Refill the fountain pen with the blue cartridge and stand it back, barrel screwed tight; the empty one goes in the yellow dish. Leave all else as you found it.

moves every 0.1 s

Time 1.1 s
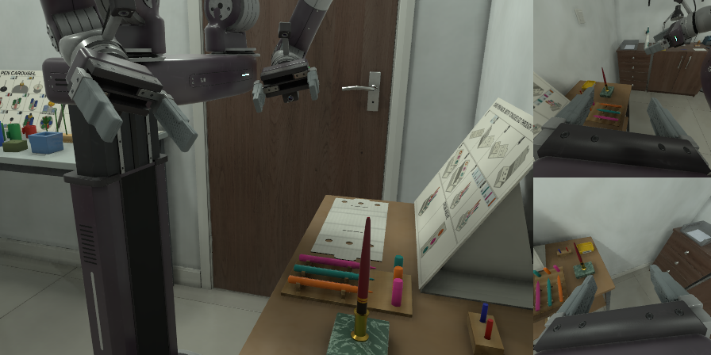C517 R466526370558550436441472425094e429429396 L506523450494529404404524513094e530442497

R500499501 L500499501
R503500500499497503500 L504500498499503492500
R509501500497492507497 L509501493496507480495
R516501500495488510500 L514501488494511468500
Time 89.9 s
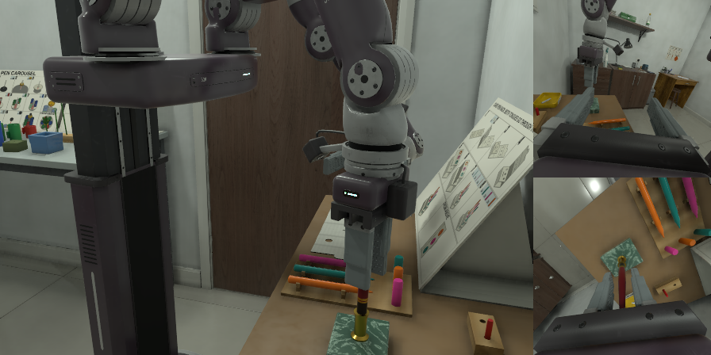C517 R525569366500600500562500579032e494452391 L533549421441500419419500559094e530497490

hold
hold
hold
hold
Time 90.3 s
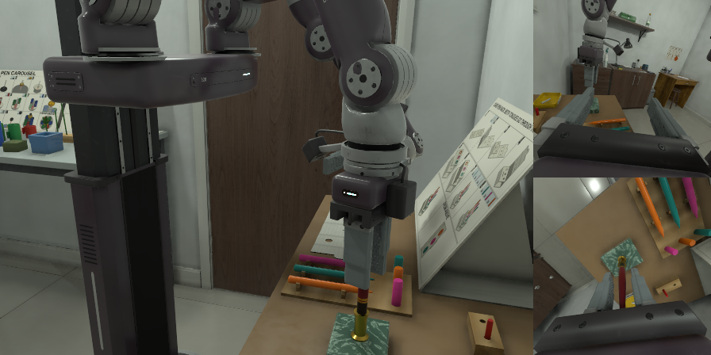C517 R525569366500600500562500578032e494452391 L533549421441500419419500559094e530497490

R489490508496500495523
R479480516491500489540
R475474519489500486534
R476472519489500486523
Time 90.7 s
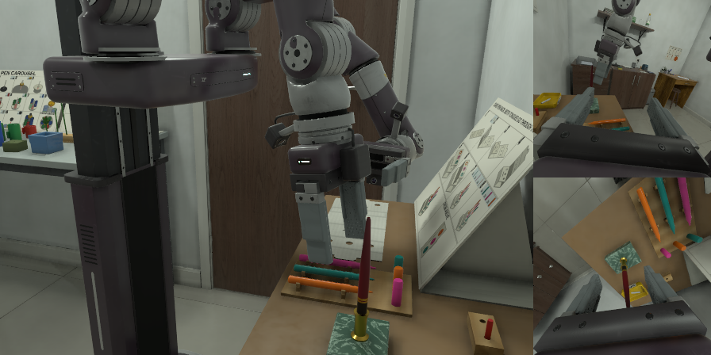C517 R516560373517598487562500579089e487440396 L533549421441500420420500559094e530497490

R478472517489500486500
R481474515489500487500
R488483509493500492500
hold
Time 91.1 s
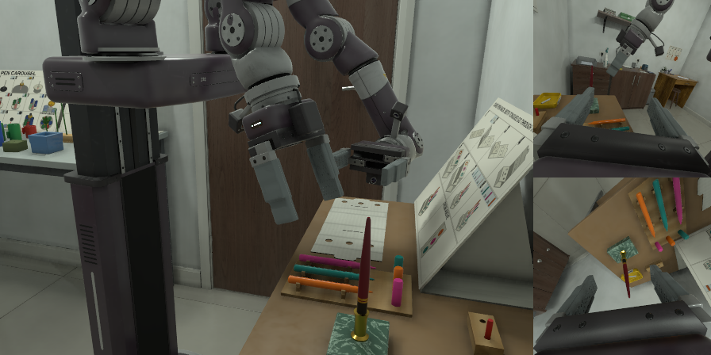C517 R510551378532591474562500579094e478430404 L533549421441500420420500559094e530497490

hold
hold
R499499501
hold
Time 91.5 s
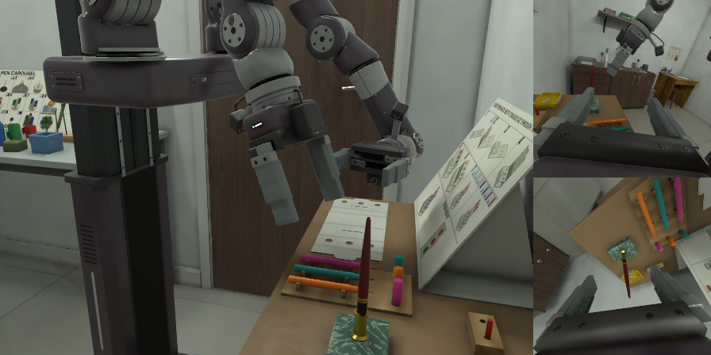C517 R510551377531592475562500579094e478430404 L533549421441500419419500559094e530497490

hold
hold
hold
hold
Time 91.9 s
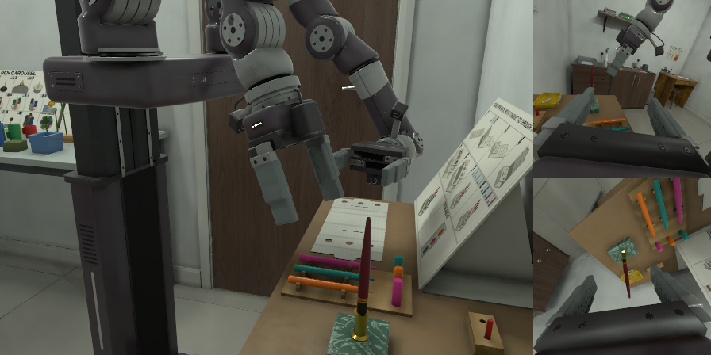C517 R510551378531592475562500579094e478430404 L533549421441500419419500559094e530497490

hold
hold
hold
hold
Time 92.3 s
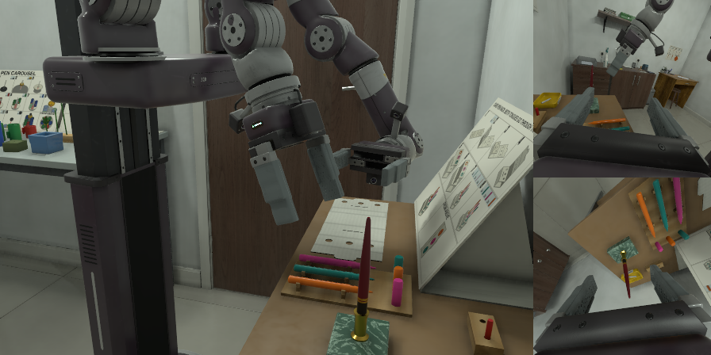C517 R510551378531592475562500579094e478430404 L533549421441500419419500559094e530497490

done
